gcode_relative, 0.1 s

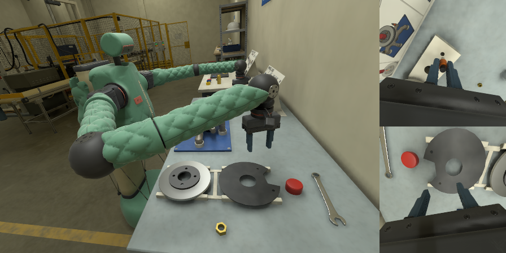R 820 -430 165, 1 -1 -100, -94 -34 0, 60. L 788 368 104, 0 0 -100, -89 -45 0, 16. Base. Camera 729 -973 535, -24 86 -45, 97 21 -12

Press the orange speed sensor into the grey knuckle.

T2 G91 G1 X-2.4 Y-7.5 Z12.5 A0.0 B0.0 C0.0 S0.0
